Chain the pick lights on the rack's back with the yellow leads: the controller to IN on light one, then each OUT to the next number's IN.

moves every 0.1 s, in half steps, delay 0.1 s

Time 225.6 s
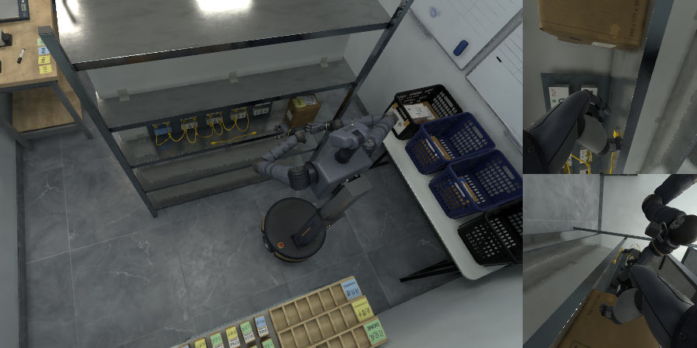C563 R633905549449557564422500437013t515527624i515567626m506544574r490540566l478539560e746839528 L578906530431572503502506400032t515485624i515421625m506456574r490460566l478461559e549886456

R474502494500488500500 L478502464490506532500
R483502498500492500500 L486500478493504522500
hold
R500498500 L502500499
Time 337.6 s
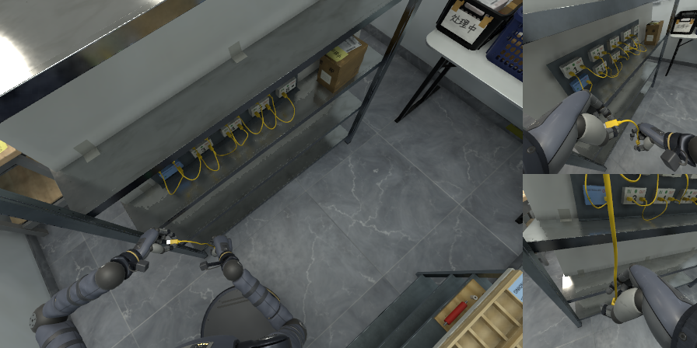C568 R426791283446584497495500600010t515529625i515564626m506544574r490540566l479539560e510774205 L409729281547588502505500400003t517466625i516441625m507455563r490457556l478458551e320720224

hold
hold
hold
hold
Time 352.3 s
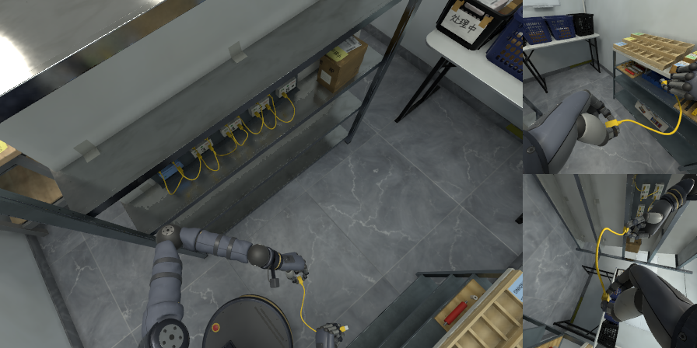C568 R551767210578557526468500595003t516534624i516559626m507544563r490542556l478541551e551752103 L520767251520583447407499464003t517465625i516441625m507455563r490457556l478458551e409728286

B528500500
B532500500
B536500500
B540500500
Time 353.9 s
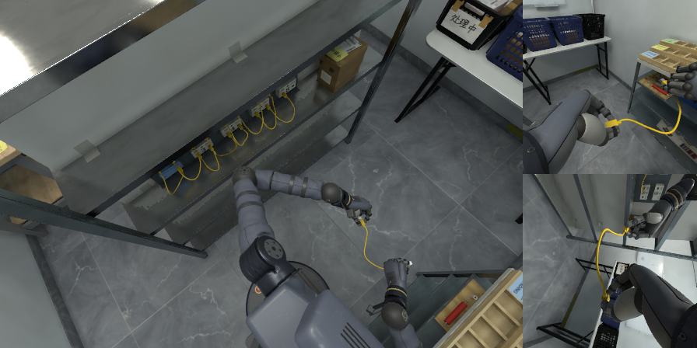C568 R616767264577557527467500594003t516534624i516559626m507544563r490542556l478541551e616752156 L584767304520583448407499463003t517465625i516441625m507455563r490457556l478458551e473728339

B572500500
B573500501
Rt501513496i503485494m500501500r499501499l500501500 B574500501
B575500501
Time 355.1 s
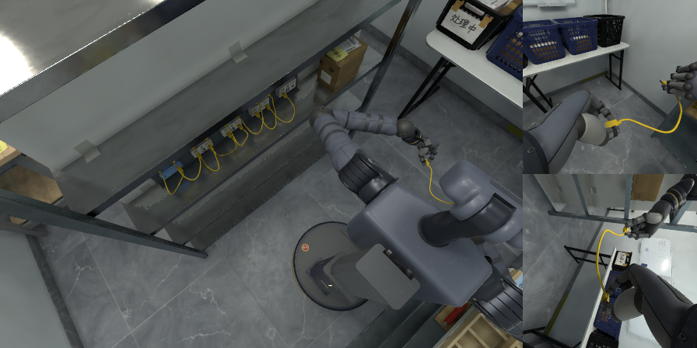C568 R690767326577557527467500594003t515533624i517558625m507545563r489543556l478542551e691752218 L659767366520583448407499463003t517465625i516441625m507455563r490457556l478458551e547728400

B565500500
B562500500
B560500501
B557500501
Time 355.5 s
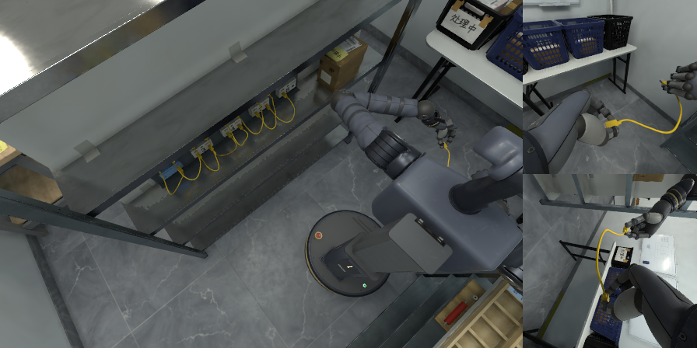C568 R713767344577557527467500594003t515533624i517558625m507545563r489543556l478542551e714752236 L681767385520583448407499463003t516465625i516441625m507455563r490457556l478458551e569728418

B554500500
B551500500
B548500501
B545500501
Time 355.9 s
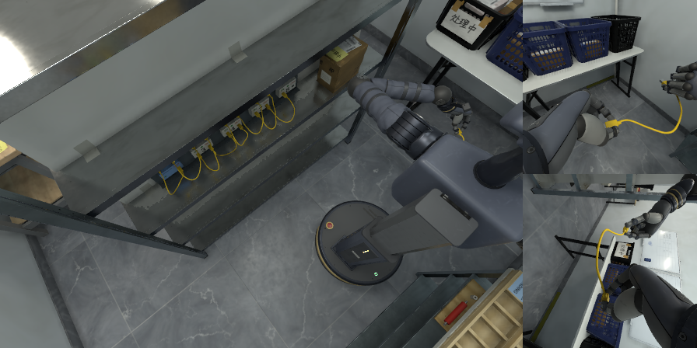C568 R731767360577557527467500594003t515533624i517558625m507545563r489543556l478542551e732752252 L700767400520583448407499463003t516465625i516441625m507455563r490457556l478458551e588728434

Rt502514496 B541500500
B537500500
B533500500
B529500500
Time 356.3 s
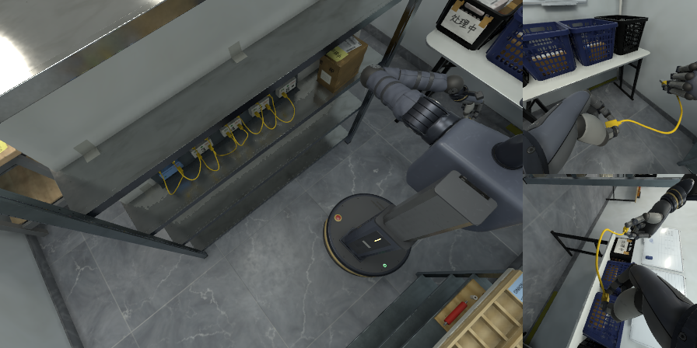C568 R745767372577557527466500594003t516533624i517558625m507545563r489543556l478542551e747752264 L714767412520583448407499462003t516465625i516441625m507455563r490457556l478458551e602728446

B524500500
B520500500
B516500500
B512500500
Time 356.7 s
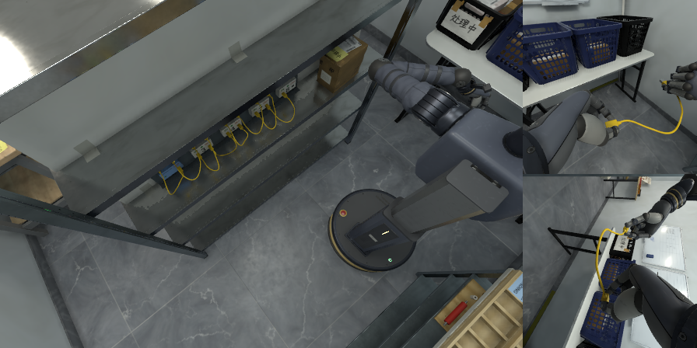C568 R755767380577557527466500594003t516533624i517558625m507545563r489543556l478542551e756752272 L723767420520583448407499462003t516465625i516441625m507455563r490457556l478458551e612728454

B507500500
hold
Rt503515495i501487495 B500500504
B500500510
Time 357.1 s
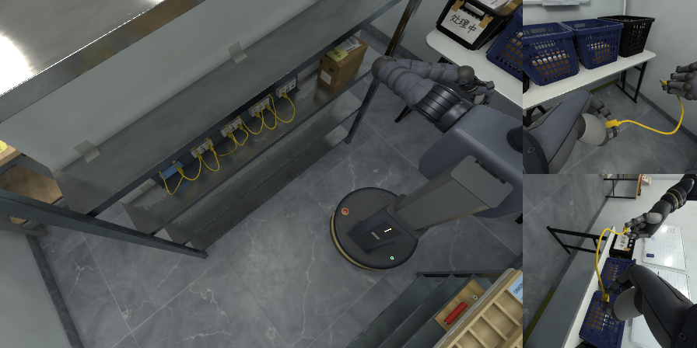C568 R757767381577557527466500594003t516533624i517558625m507545563r489543556l478542551e758752274 L725767422520583448407499462003t516465625i516441625m507455563r490457556l478458551e613728455

B500500518
B500500524
L498500502t502487495 B500500531
B500500538
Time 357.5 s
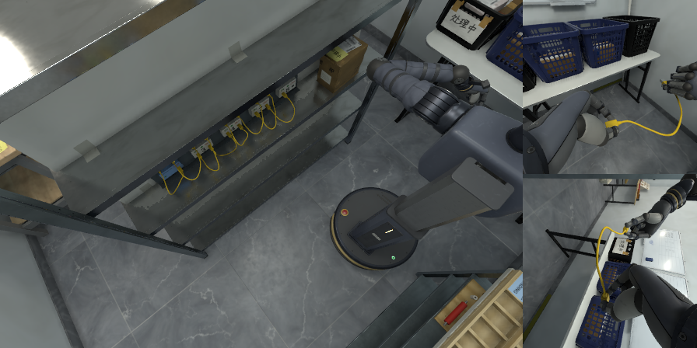C568 R753767387575557532461500592003t517533624i516558625m507545563r489543556l478542551e762752281 L719767426523583449410499457003t516465625i516441625m507455563r490457556l478458551e604728451

R498498500 B500500544
B500500550
R498500502 B500500555
Rt500514495 B500500561
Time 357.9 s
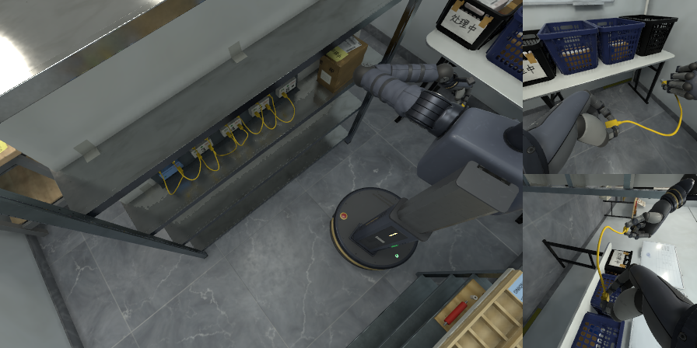C568 R744767401570557542448500585003t517533624i516558625m507545563r489543556l478542551e767752298 L705767434530583453417499445003t517465624i516441625m507455563r490457556l478458551e586728442

L498500500 B500500565
B500500569
B500500573
B500500576
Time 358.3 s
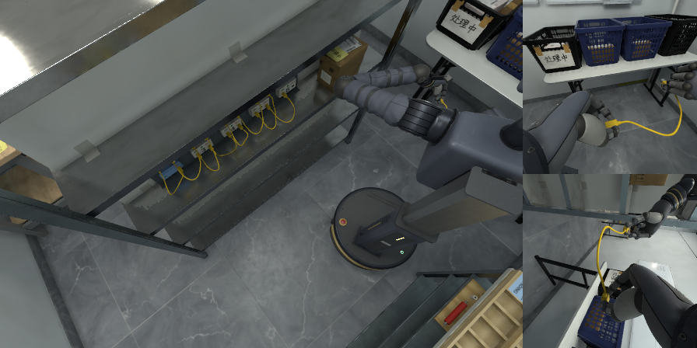C568 R727767417560557556432500573003t516533624i516558625m507545563r489543556l478542551e771752322 L682767442539583460430499429002t517465624i516441625m507455563r490457556l478458551e563728425

B500500579
B500500581
B500500582
B500500583
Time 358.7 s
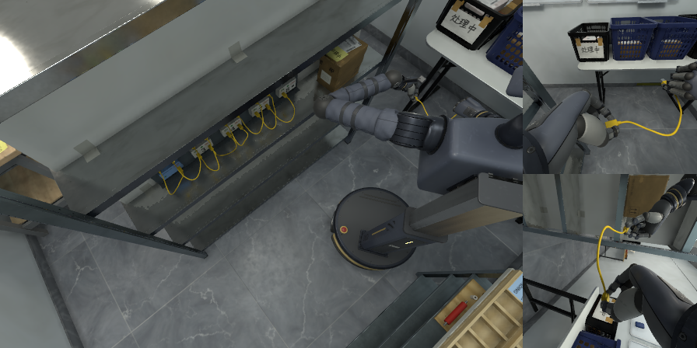C568 R706767431547557567418500557003t516533624i516558625m507545563r489543556l478542551e770752344 L657767445547583469447499415002t517465624i516441625m507455563r490457556l478458551e547728407

B500500583
B500500583
B500500581
B500500580
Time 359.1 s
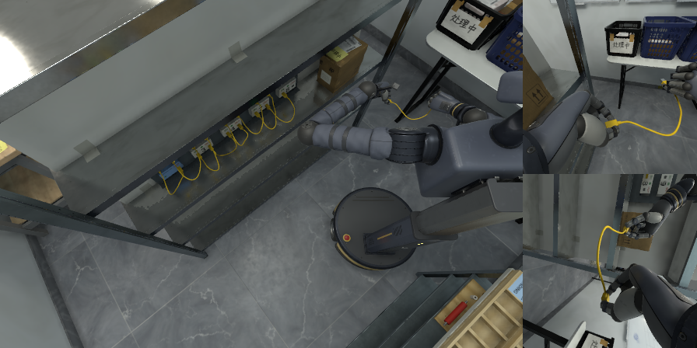C568 R675767441526557578405500531003t516533624i516558625m507545563r489543556l478542551e760752379 L624767441554583484473499404002t517465624i516441625m507455563r490457556l478458551e528728369

B500500578
B500500575
B500500571
B500500567
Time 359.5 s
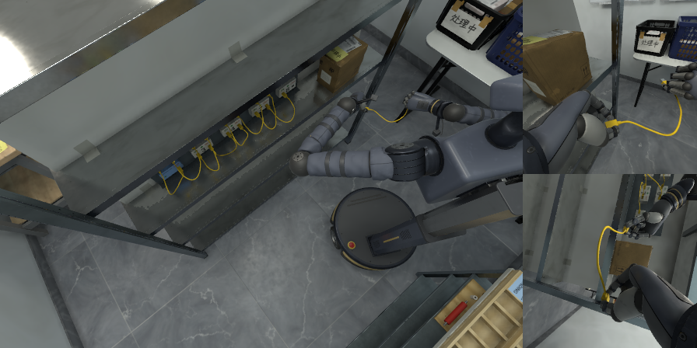C568 R648767443507557582400500508003t516533624i516558625m507545563r489543556l478542551e745752402 L598767430556583497496499400002t517465624i516441625m507455563r490457556l478458551e522728338

B500500562
B500500557
B500500552
B500500547
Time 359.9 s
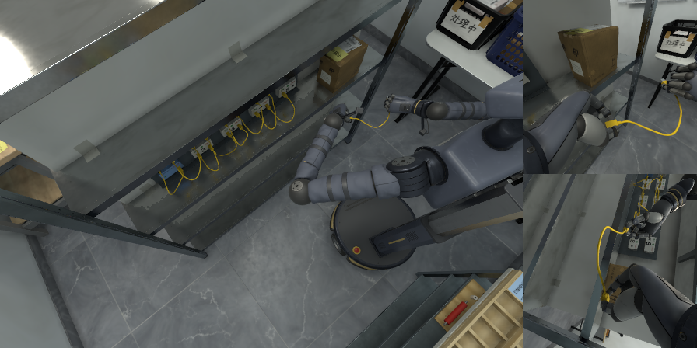C568 R629767440493557582400500492003t516533624i516558625m507545563r489543556l478542551e734752414 L582767420556583506513499401002t517465624i516441625m507455563r490457556l478458551e521728320

B501500541
R502500500 B501500534
L500500502 B500500527
B499500520
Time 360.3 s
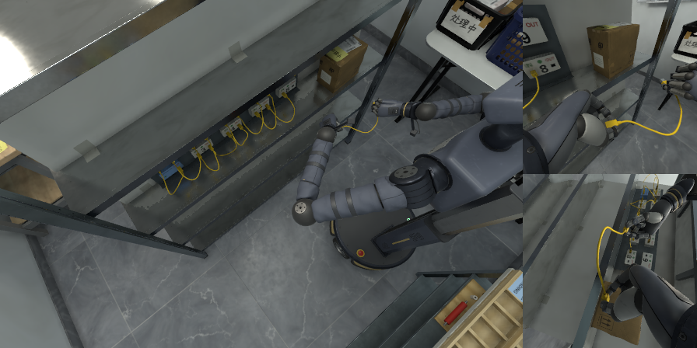C568 R614767435482557580402500478003t516533624i516558625m507545563r489543556l478542551e720752425 L570767409554583514526499404002t517465624i516441625m507455563r490457556l478458551e524728300

B500500513
R502500502 L504498501t500487496 B500500506
B506500502
Rt499514496i502486495 L500500502 B520500500
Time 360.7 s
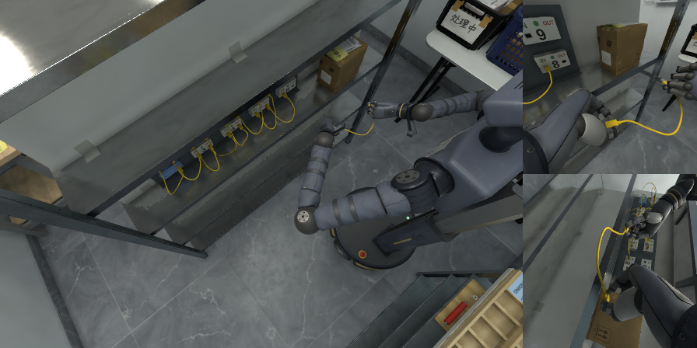C568 R610767434479557579403500475003t516533624i516558625m507545563r489543556l478542551e718752426 L567767406554583516530499405002t517465624i516441625m507455563r490457556l478458551e525728297

B532500500
B535500500
B527500500
B513500499
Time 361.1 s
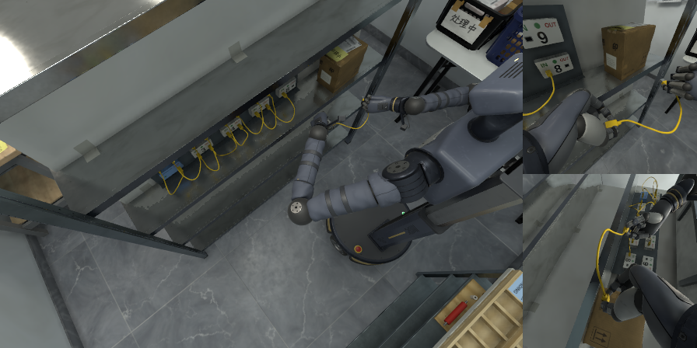C568 R602768446479558579403500474003t514533624i516558625m507545563r489543556l478542551e710752438 L559767418554583516530499405003t516465624i516441625m507455563r490457556l478458551e517728309

R508492488
Rt502514496
hold
R497504505
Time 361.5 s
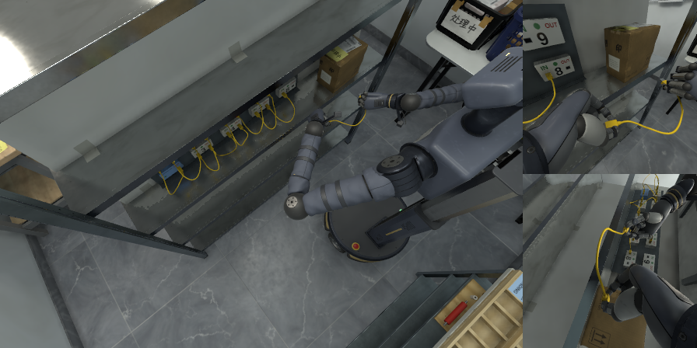C568 R602767446479557579403500475003t514533624i516558625m507545563r489543556l478542551e710751438 L560766418554583516529499404003t516465624i516441625m507455563r490457556l478458551e516728309

hold
hold
hold
hold
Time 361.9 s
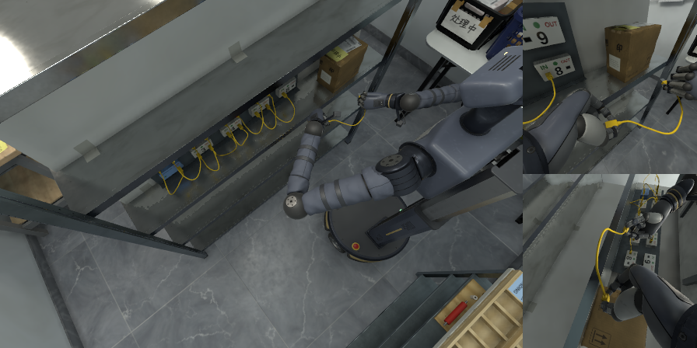C568 R602767446479557579403500475003t515533624i516558625m507545563r489543556l478542551e710752438 L559767418554583516530499404003t516465624i516441625m507455563r490457556l478458551e516728309

hold
hold
hold
hold
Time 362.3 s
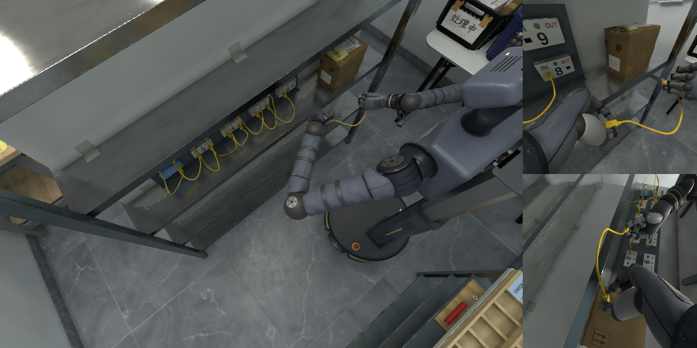C568 R602767446479557579403500475003t515533624i516558625m507545563r489543556l478542551e710752438 L559767418554583516530499404003t516465624i516441625m507455563r490457556l478458551e516728309

R499500520500502500500 L489504528500506500500
R497502543500504500500 L475508557500510500500
R495504554500504500500t503515495 L470508572500512500500t502486496i502514495
R495504554500504500500 L472508572500512500500t502483495i503517494
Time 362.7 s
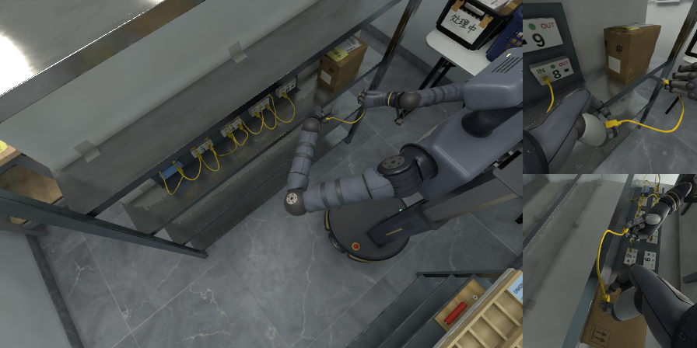C568 R602767450481557580403500476003t515533624i516558625m507545563r489543556l478542551e710750440 L556768424555583514526499403003t516465624i516441625m507455563r490457556l478458551e516729315

R496500549500504500500 L473508568500512502500t503480493i504519492
R498498547500504502500 L475506565502512502500t503477491i504522490
R498500547500504502500 L475506565502512500500t503475490i504525489
R496502549500504500500 L475508567500512500500t504473488i502527487
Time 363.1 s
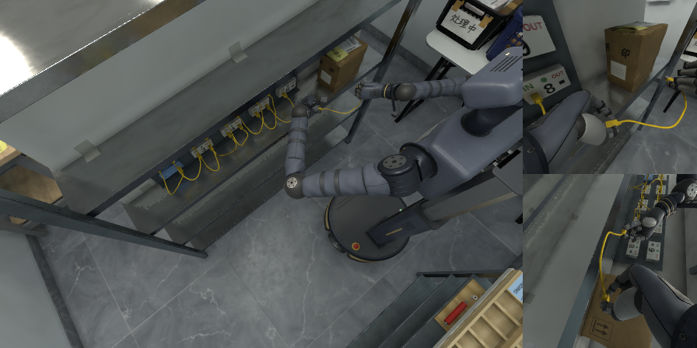C568 R601768463483557580402500480003t516534624i516558625m507545563r489543556l478542551e710747443 L550770441556583508515500401002t516465624i521441625m507455563r490457556l478458551e519733335

R494504550500504500500 L474510570500512502500
R496502547500504500500 L475514565500512502500
R499500529 L486528539i505526488
L498540511
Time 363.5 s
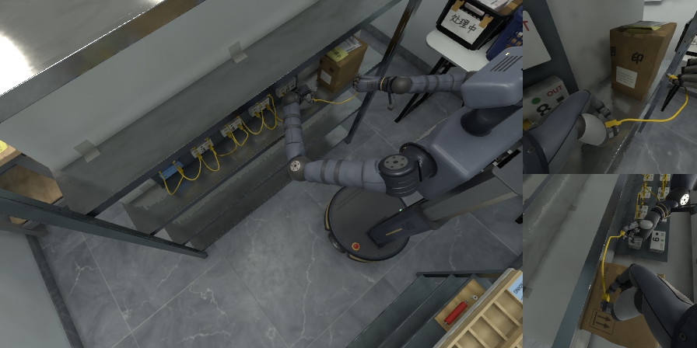C568 R600769473486557581402500482003t516534624i516558625m507545563r489543556l478542551e709745445 L544772454556583503506499400002t517465624i516441625m507455563r490457556l478458551e523733349

L502534498t502476490i505523489
Rt501514496 L499518496t501485495i503516494
L500510498t500488496i502512496
R500500500500502500500 L500510500
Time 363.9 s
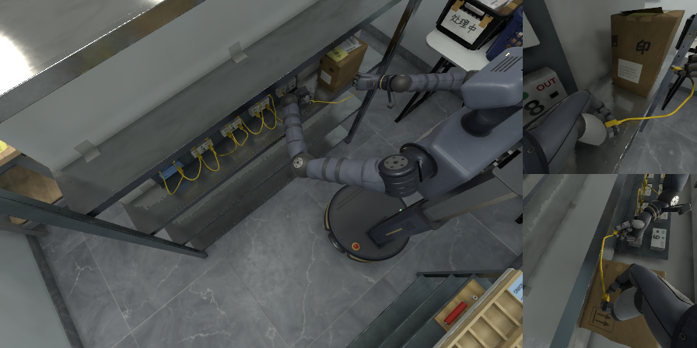C568 R600768474486557581402500482003t516534624i516558625m507545563r489543556l478542551e710745445 L544779455556583503506499400002t518465624i516441625m507455563r490457556l478458551e526736351

R500500500
hold
hold
hold
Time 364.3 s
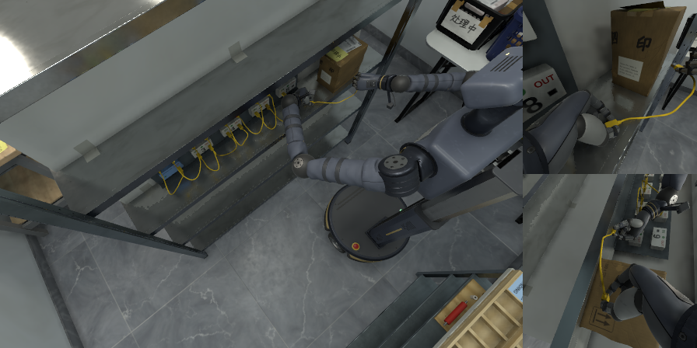C568 R600768474486557581401500483003t516534625i516558625m507545563r489543556l478542551e709745445 L544780455556583503506499400002t518465624i516440625m507455563r490457556l478458551e526736351

L500504500t500491497i502510497
L500508498500502500500t500497499i501503499
Lt500501500i500499500
Lt500502500i499498500
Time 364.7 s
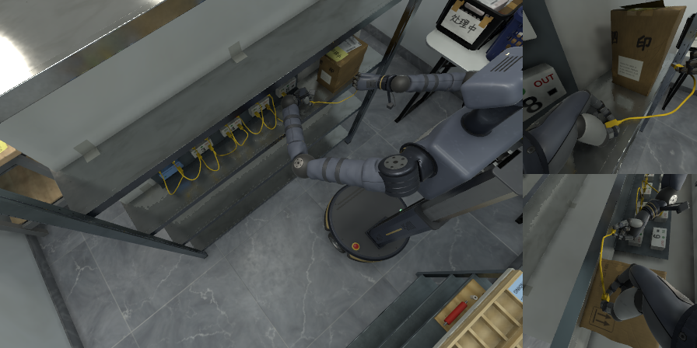C568 R600768474486557581401500483003t516534625i516558625m507545563r489543556l478542551e709745445 L544780455556583503505500400003t518466624i516440625m507455563r490457556l478458551e526737351

Lt500503500i499497500
Lt500504500i499495500
L500496500t498506500i499493500m500502503r500502504l501502503
L502488500t497506500i499492501m500501503l501503504
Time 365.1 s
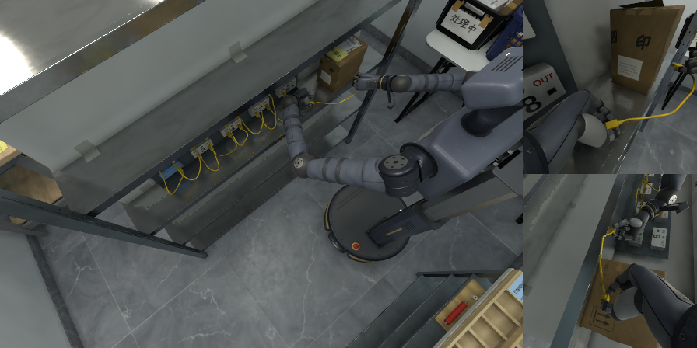C568 R600768474486557581401500483003t516534625i516558625m507545563r489543556l478542551e709745445 L544780455556583502505500400008t518470624i516438625m507455563r490457556l478458551e526737351

L502482500t498503500i500496501m499501507r500502507l500501504
Rt500514495 L502480498500500502500t499500500i500501500r500500504l501502503e489486494
L502470498501500516500r500500502l501502503
L504464497499500531500m500500502r500500502l501501503
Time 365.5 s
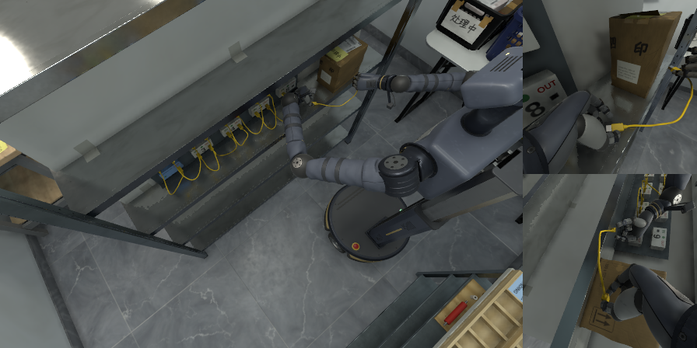C568 R600768474486557581401500483003t515534624i516558625m507545563r489543556l478542551e709745445 L544776455551586502505500400014t515473625i515433625m506457570r490459562l479461556e523733350

L506468501498500535500m500500502l500500502
L506482501498500537500m500500502r500500502
L506492501498500537500m500500502r500500502l500500501
L506498501498500537500m500500502l500500501
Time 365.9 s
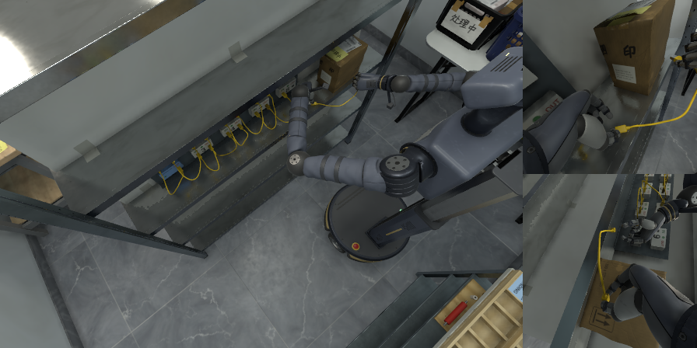C568 R600768474486557581401500483003t515534624i516558625m507545563r489543556l478542551e709745445 L545772455529596501505500400013t515473625i515433625m506457572r490459564l479461558e521728350

L508500501498500537500m500500502r500501501
L508502501498500537500
L508502501498500537500
L508502501498500537500
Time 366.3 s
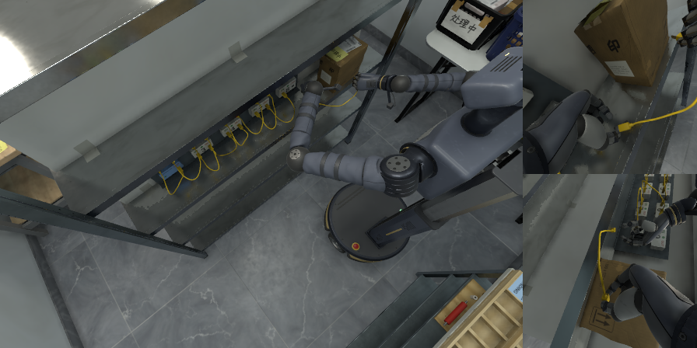C568 R600768474486557581401500483003t515534624i516558625m507545563r489543556l478542551e709745445 L545772455498600500505500400013t515473625i515433625m506457574r490460566l478461559e521725354

L506502501498500537500
L506502501498500537500
L506504501498500537500
L506504501498500537500
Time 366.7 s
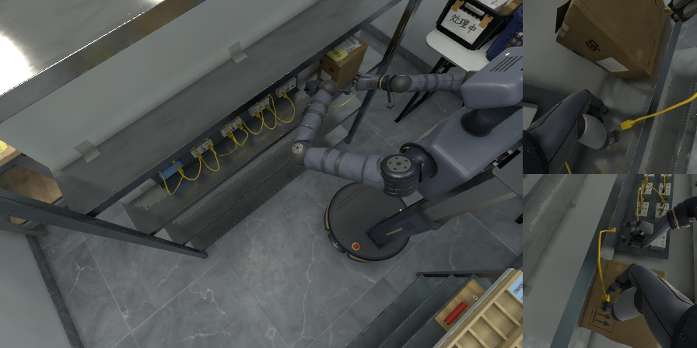C568 R600768474486557581401500483003t515534624i516558625m507545563r489543556l478542551e709745445 L545773455470595498506500400013t515473625i515433625m506457574r490460566l478461559e523725359

L506504499498500537500e515496528
L508504499498500537500
L506506501498500537500
L506508501498500537500
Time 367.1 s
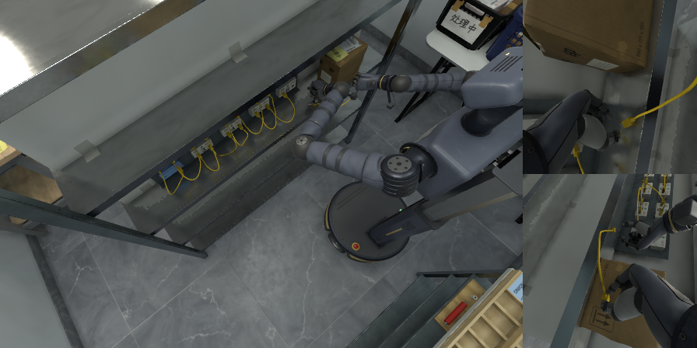C568 R600768474486557581401500483003t515534624i516558625m507545563r489543556l478542551e709745445 L545773455448585497506500400013t515473625i515433625m506457574r490460566l478461559e526724364

L506506501498500537500
L506506499498500537500
L506506499496500537500e526500530
L504508499498500535500
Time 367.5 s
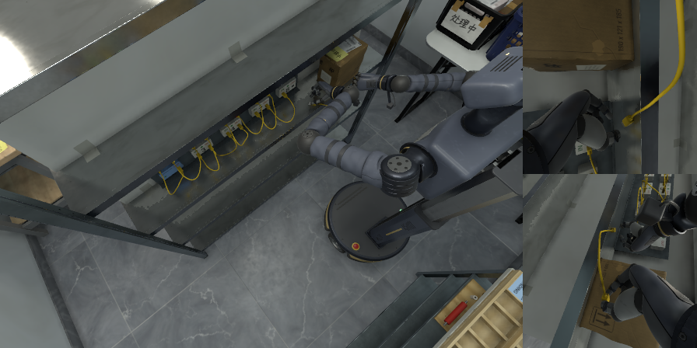C568 R600768474486557581401500483003t515534624i516558625m507545563r489543556l478542551e709745445 L545774455426567496506500400013t515473625i515433625m506457574r490460566l478461559e531726370

L502504502499500520500
L502502500499500506500
hold
hold
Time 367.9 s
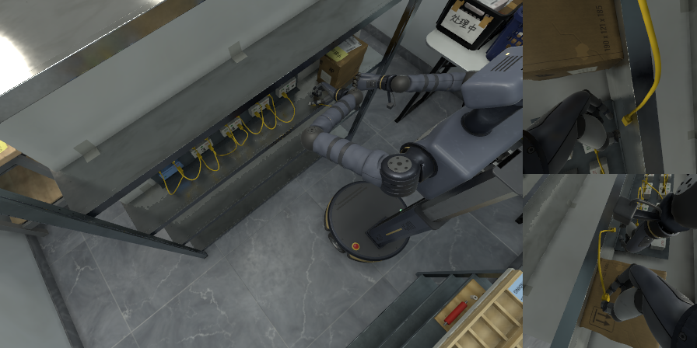C568 R600768474486557581401500483003t515534624i516558625m507545563r489543556l478542551e709745445 L545775455418557495506500400013t515473625i515433625m506457574r490460566l478461559e535726374

L507502495506510499500
L514502489512520500500
L516504485514524500500
L514506485512522498500
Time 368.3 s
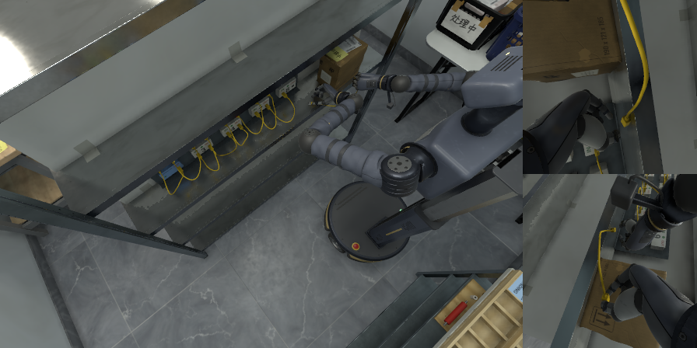C568 R600768474486557581401500483003t515534624i516558625m507545563r489543556l478542551e709745445 L548775454418557510493507400013t515473625i515433625m506457574r490460566l478461559e531726369

L508514490508514499500
L506524497e499506496
L502528502
L500524502
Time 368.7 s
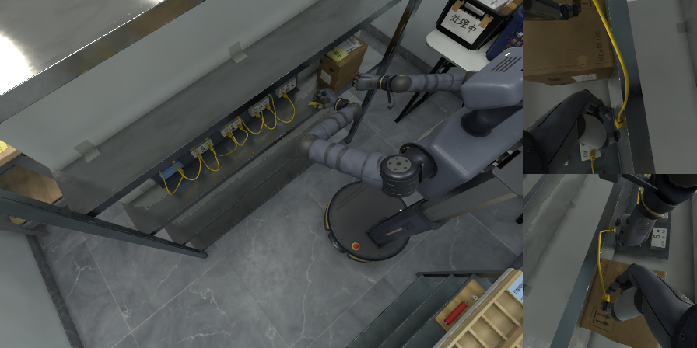C568 R600769474486557581401500483003t515534624i516558625m507545563r489543556l478542551e709745445 L549779453419557517487511401013t515473625i515433625m506457574r490460566l478461559e530728367

L500514500
hold
hold
hold
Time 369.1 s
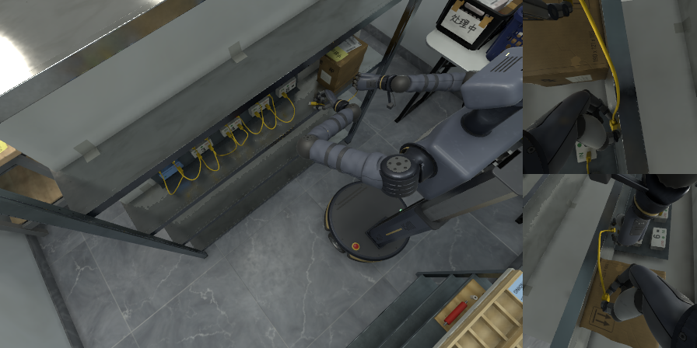C568 R600768474486557581401500483003t515534624i516558625m507545563r489543556l478542551e709745445 L549781453420557516487511401013t514473624i515433625m506457574r490460566l478461559e530729367

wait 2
Lt501494500i500505500
hold
Li500505500
Lt501495500i501505500
Lt500495500i500505500
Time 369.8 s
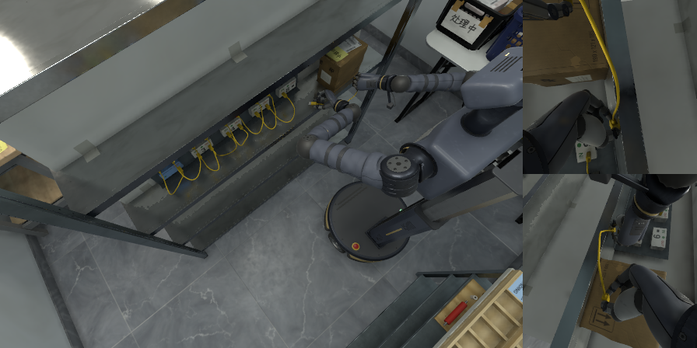C568 R600768474486557581401500483003t515534624i516558625m507545563r489543556l478542551e709745445 L549781453420557516487511401005t515468625i515438625m506457574r490460566l478461559e530729367

Lt500497500i500501500
Lt501495498i501506498
Lt501491496i502510496m500500497r500500497l501499498
L500496500t501494498i501507498
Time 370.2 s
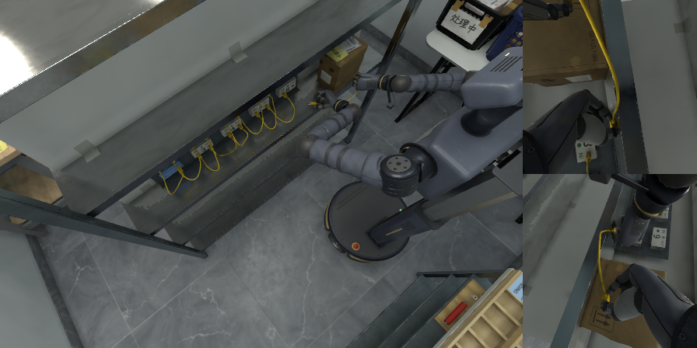C568 R600768474486557581401500483003t515534624i516558625m507545563r489543556l478542551e709745445 L549781453420557516487511401003t515466625i516439626m506457574r490460566l478461559e530729367

L500488500m500500497r500500497l501499497
L499480496498506500500m500500497r500500497
L499478492494516501500m500500497r500500497l500500498
L496478490492522503500
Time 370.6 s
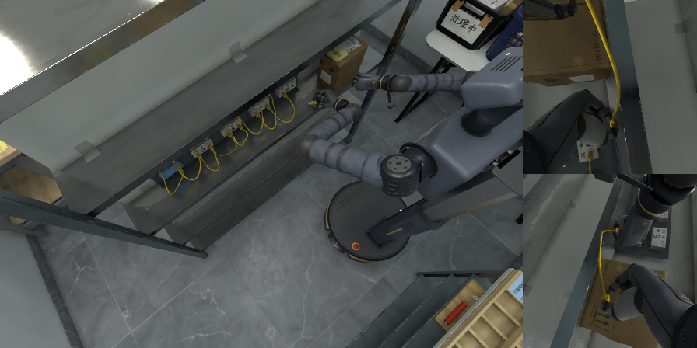C568 R600768474486557581401500483003t515534624i516558625m507545563r489543556l478542551e709745445 L549779453420557518486510402003t515466624i516440626m506457570r490460562l479460556e529728366

L496478490492524503500m500500497r500499498l500500498
L497476492490526502500
L498478490490526502500e472460479
L499482492494518501500t501493498i501507498m500499498r499499499l500499499
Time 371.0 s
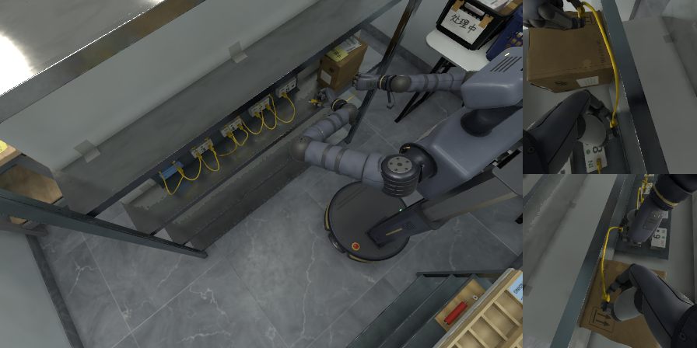C568 R600768474486557581401500483003t515534624i516558625m507545563r489543556l478542551e709745445 L549774451423557528468503405003t515466624i516440626m506456567r490459559l479460554e523721361

L499492496496508501500t501494498i501506498
hold
Lr500499499
hold
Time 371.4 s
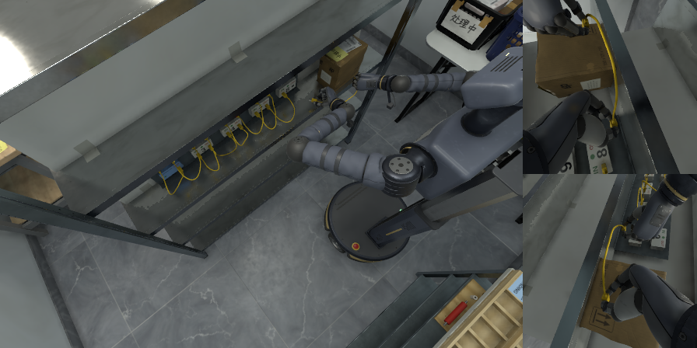C568 R600768474486557581401500483003t515534624i516558625m507545563r489543556l478542551e709745445 L549772451425557533460500408003t515466624i516440625m507455565r490459559l478459553e520717359

hold
R469496471500492500500 L480482491500508500500
R437492444500482500500 L460466483500516500500
R426490436500480500500t502514495i502486495 L451460476502520500500i501507498
R424492438498480500500 L453462476502522498500i501506498
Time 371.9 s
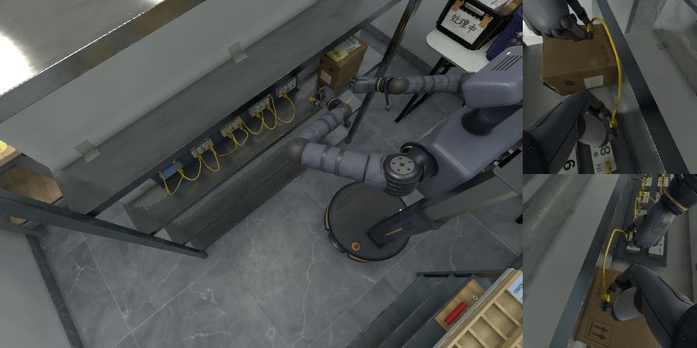C568 R591767466479557579403500475003t515534624i516558625m507545563r489543556l478542551e700748445 L544767449428557539453500412003t515466624i516440625m507455565r490458558l478459553e514711350

R422492447498480502500e433508510 L451460476500522500500i501507498
R417490458498478502500 L449462476500520500500i501506498
R412492473498478502500 L449470476500520500500e480454434
R407492488500480500500 L445478475500520500500
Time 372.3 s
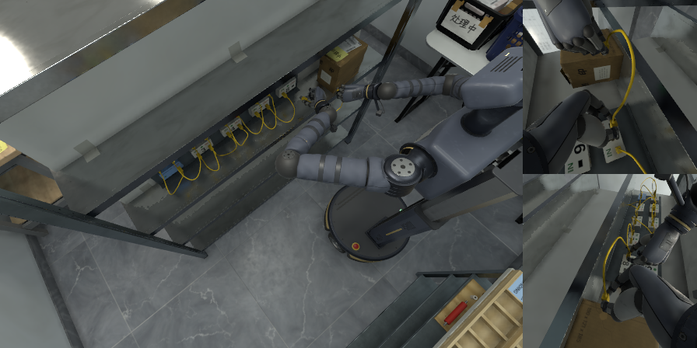C568 R575766456468558575407499462003t516534624i516558625m507545563r489543556l478542551e689750447 L535759444434557549441500419003t515466624i516440625m507455565r490458558l478459553e510704338

R406490498500480500500 L443488475500520500500
R408486506498482502500 L443496475500518498500
R410488510498484502500 L444502481498516498500
R410488510498484502500 L447508485498516500500
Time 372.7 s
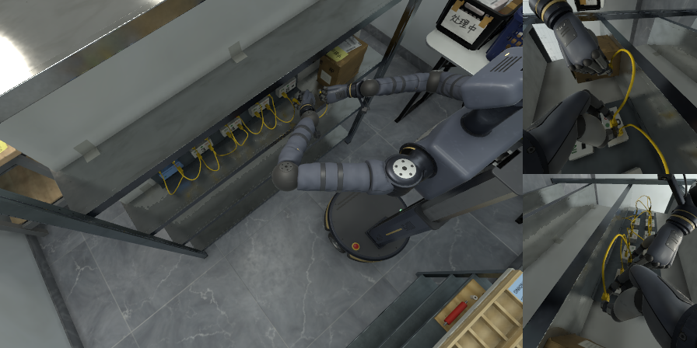C568 R552764454457558569415498448003t516534624i516558625m507545563r489543556l478542551e667744450 L521757438443557559428501430003t515466624i516440625m507455565r490458558l478459553e508695323

R406488506498484500500 L447514487500514500500
R408488506498486500500 L449518489500512500500
R433494514500492502500 L460512505
R466500524 L474506523500502500500
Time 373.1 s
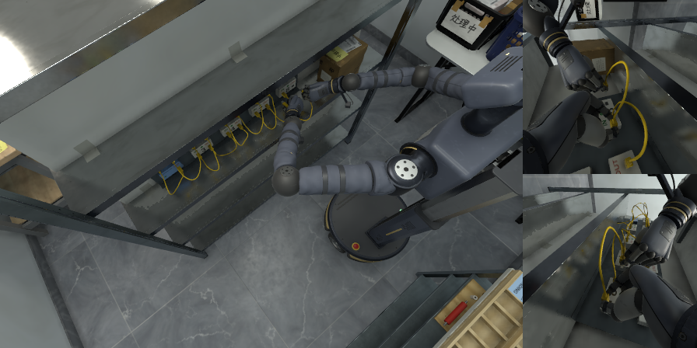C568 R531761456450558564420498439003t516534624i516558625m507545563r489543556l478542551e651736450 L510760436449557564422500438003t515466624i516440625m507455565r490458558l478459553e507693322

R490502522 L489502520
hold
hold
hold
